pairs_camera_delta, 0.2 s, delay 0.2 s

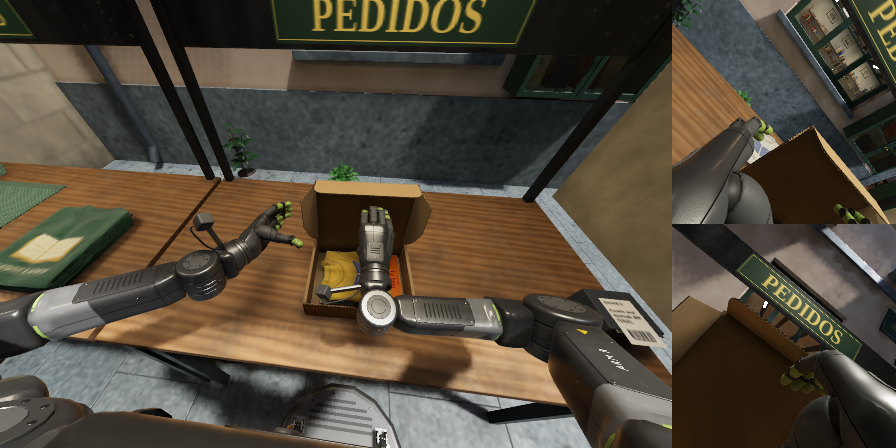R 77 15 577, 7 -24 97, 4 -97 -25, 80, tips 15 -2 124, 20 91 126, 3 93 126, -13 97 122, -28 98 106. L -89 -5 534, 95 -15 26, 30 54 -79, 96, tips 15 36 106, 21 -129 107, 4 -131 108, -12 -131 105, -31 -125 83. Base. Camera 1463, 0 -70 -72

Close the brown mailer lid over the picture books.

R: position x=-1 y=-8 z=-26 rotation rx=-0.5 ry=+0.1 rz=+0.2 grip=+3 thumb thumb_x=+0 thumb_y=+0 thumb_z=+0 index index_x=+0 index_y=+5 index_z=-1 middle middle_x=+1 middle_y=+2 middle_z=+0 ring ring_x=+0 ring_y=-1 ring_z=+0 little little_x=+0 little_y=+0 little_z=+0 | L: position x=+0 y=+0 z=+0 grip=-1 thumb thumb_x=+0 thumb_y=+0 thumb_z=+0 index index_x=+0 index_y=+0 index_z=+0 middle middle_x=+0 middle_y=+0 middle_z=+0 ring ring_x=+0 ring_y=+0 ring_z=+0 little little_x=+0 little_y=-1 little_z=+0 | base forward=+0 left=+0 turn_left=+0.0
